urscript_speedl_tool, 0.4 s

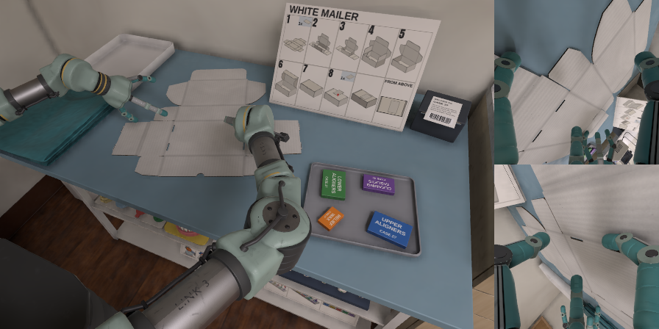R -32 606 665, -10 69 72, -77 40 -49, 72, tips 0 -45 147, 37 22 146, -39 22 147. L -342 588 774, 52 76 40, 8 -50 86, 142, tips 0 82 147, 69 -39 147, -71 -41 147. Base. Camera 1511, -4 76 65, 100 6 0

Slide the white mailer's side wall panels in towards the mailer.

speedl(in_tool([0.017, 0.100, -0.058, -0.50, -0.03, -0.46]), a=5) # right
rq_move(116) # right
set_thumb([0.000, 0.000, 0.000]) # right
set_index([0.003, 0.003, -0.001]) # right
set_middle([0.000, 0.000, 0.000]) # right
speedl(in_tool([-0.005, -0.053, -0.024, 0.31, -0.11, 0.01]), a=5) # left
rq_move(0) # left
set_thumb([0.000, 0.000, 0.000]) # left
set_index([0.004, -0.003, -0.002]) # left
set_middle([0.000, 0.000, 0.000]) # left
set_base([0.000, 0.000, 0.000])
